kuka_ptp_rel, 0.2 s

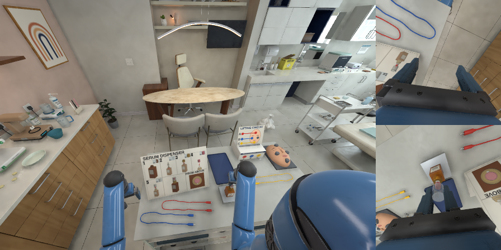R joints 32 -7 128 2 -110 -9, 360 -385 176, 17 -8 -98, 39 92 0, 28. L joints -3 8 106 0 -114 3, 471 197 144, 0 0 -100, 0 100 0, 94. Torso joints 843. Base. Camera 111 -26 900, 74 -24 -63, -31 -95 0

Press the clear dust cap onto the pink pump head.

R: PTP_REL {A1 0.04, A2 -0.38, A3 -0.61, A4 -0.01, A5 1.01, A6 -0.07}
R: GRIP(18.1)
L: PTP_REL {A1 0.03, A2 -0.03, A3 0.05, A4 0.01, A5 -0.01, A6 -0.02}
